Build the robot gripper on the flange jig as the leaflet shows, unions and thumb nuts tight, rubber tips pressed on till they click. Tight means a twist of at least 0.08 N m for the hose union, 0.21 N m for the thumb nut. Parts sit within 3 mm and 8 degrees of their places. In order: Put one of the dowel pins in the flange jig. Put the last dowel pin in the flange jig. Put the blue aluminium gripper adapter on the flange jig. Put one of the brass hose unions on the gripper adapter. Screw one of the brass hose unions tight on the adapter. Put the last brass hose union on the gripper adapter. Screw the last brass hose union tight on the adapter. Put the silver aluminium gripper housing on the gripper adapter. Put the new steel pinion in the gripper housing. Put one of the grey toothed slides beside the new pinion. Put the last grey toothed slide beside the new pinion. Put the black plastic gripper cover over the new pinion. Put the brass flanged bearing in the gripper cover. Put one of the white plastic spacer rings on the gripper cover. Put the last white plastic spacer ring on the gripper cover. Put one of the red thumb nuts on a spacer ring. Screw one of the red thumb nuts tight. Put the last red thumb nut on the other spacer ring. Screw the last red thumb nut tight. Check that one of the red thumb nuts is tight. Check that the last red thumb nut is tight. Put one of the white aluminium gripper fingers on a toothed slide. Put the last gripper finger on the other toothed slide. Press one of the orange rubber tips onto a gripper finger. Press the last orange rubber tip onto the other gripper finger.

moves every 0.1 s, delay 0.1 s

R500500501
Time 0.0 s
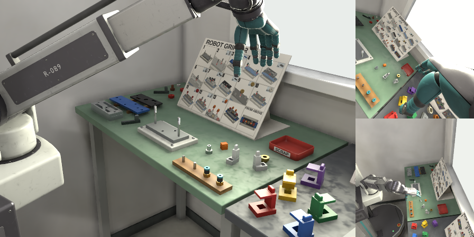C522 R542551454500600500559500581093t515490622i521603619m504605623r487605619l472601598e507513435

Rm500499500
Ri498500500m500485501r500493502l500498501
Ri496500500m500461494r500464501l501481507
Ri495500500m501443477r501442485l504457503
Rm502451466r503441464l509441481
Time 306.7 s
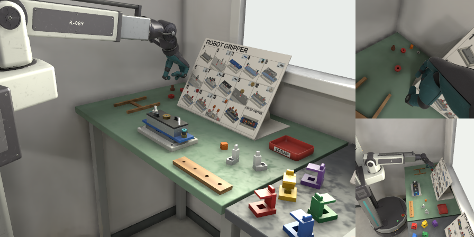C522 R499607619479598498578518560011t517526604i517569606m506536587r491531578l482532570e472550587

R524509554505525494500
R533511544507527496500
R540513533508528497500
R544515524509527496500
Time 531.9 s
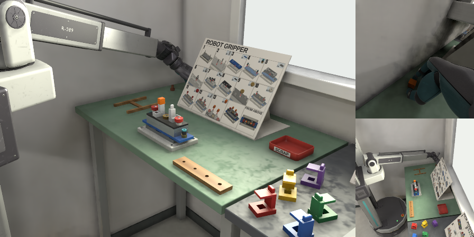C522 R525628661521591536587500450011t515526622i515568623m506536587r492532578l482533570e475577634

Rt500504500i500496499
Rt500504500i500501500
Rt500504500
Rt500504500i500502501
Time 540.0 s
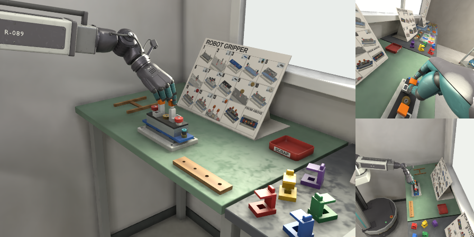C522 R497598526533591524560499420000t515538621i516563622m507533570r492528564l483531557e440549522

R501505500t503522489
R501505501t503523489
R501505501i503477492
R501506501
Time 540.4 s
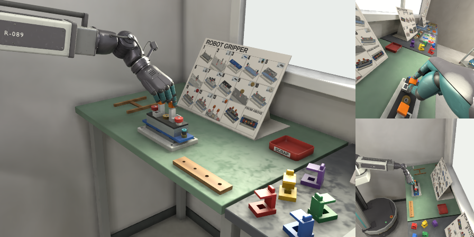C522 R497599526533591524560499420000t516538621i518563623m507533570r492528564l483531557e440550522

R501507501500500500500
R502507501
R502508501
R502509501
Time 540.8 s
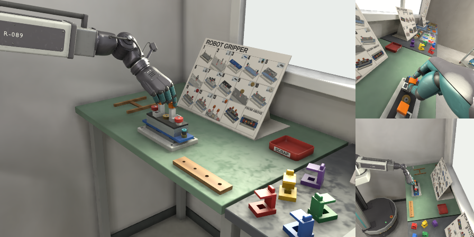C522 R497600526534591524559499420000t516539621i519563623m507533570r492528564l483531557e440551522

hold
hold
hold
R502503501500500500500
R502500501t503521490i500476492
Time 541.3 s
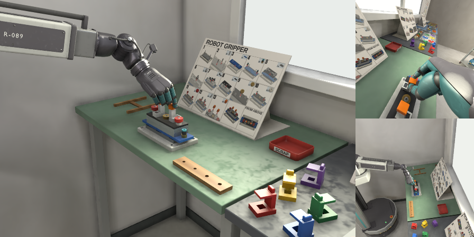C522 R497601526534591524559499420000t516539621i519563623m507533570r492528564l483531557e440552522

R502499501
hold
R500500500
hold
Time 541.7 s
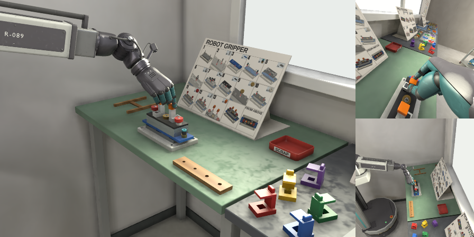C522 R497600526534591524560499420000t515538621i516563622m507533570r492528564l483531557e440551522

hold
R501500501
R501501502
R500501502
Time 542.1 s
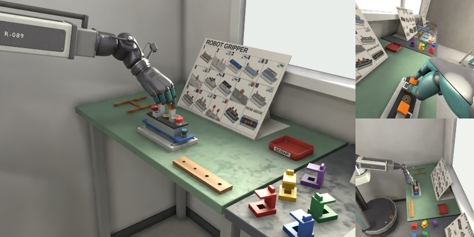C522 R497600526534591524560499420000t515538621i516563622m507533570r492528564l483531557e440551522

R499501503
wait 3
Rt502511496i501488497
Rt499500500i499500500r500499500
Rt500499500i500501500r500500499
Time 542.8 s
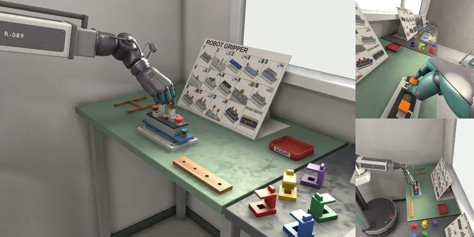C522 R497600527534591524560499420000t515537622i515565623m507533570r492528565l483531557e439551523

Rr500501500
Rt500499500i501500500r500501500
Ri500501500
Rt501495499i500504500m500500501l500500501
Rt500490500i499507500m499502505r499501506l500500502
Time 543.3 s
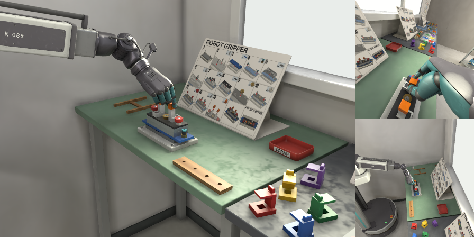C522 R497600527534591524560499420002t515534621i516568623m507533571r493529565l483531557e440551523

Ri499505500m499501510r499501507l500500508
Ri500501500m499502512r499500504l500500506
R500496500i500498500r500501507l500500507
R500490500m500501503r500502506l500501503
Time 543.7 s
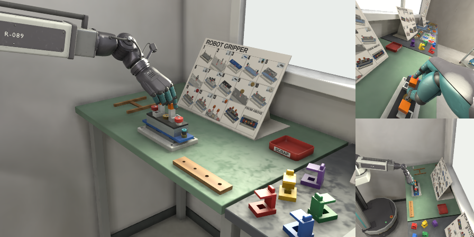C522 R497600527534591524560499420011t515526622i515571623m506535582r492530573l483530564e439551523

R500485500i500498500m500501503r500501503l500501502
R500482501m500501503r500501502l500502505
R500486501
R501493501m500501502
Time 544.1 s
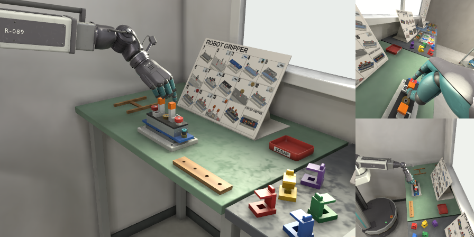C522 R496593527534591524559499420011t515526622i515569623m506536586r492531578l483532569e439545523

hold
Rl500500501
hold
R500493501t500495500i499505500
R500480501t500491500i499509500
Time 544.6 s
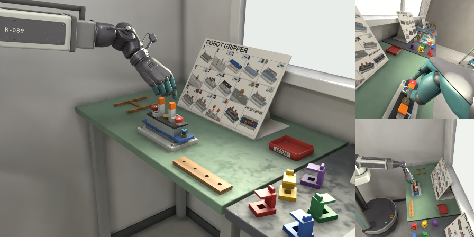C522 R496592527534591524559499420013t515525622i515570623m506537587r492532578l482532570e439544523

R500470500t500489500i500511500
R501467500t500489500i500511500
R502470500t500489500i500511499
R502476501t500490500i500509499
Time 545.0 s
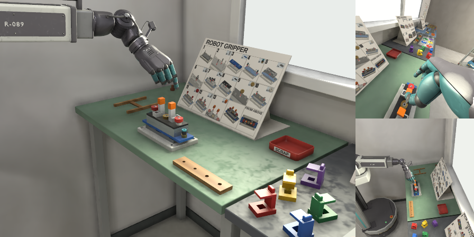C522 R496580527534591524560499420032t515513622i515583623m506537587r492532578l482532570e439533522

R501484501
hold
hold
hold
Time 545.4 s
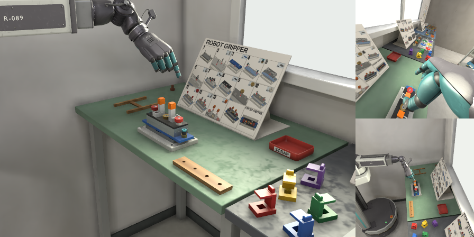C522 R496574527534591524560499420043t515505622i515589622m506537587r492532578l482532570e439530523

hold
hold
hold
hold
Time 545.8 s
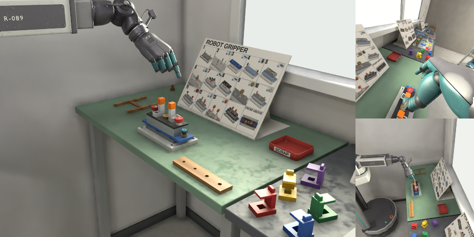C522 R496574527534591524559499420043t515505622i515589622m506537587r492532578l482532570e439530523

hold
hold
hold
hold
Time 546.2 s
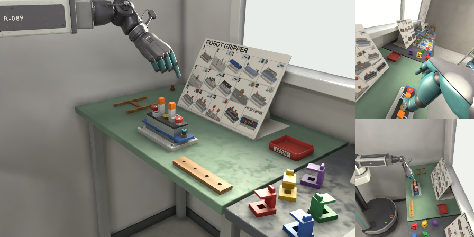C522 R496574527534591524559499420043t515505622i515589622m506537587r492532578l482532570e439530523

done
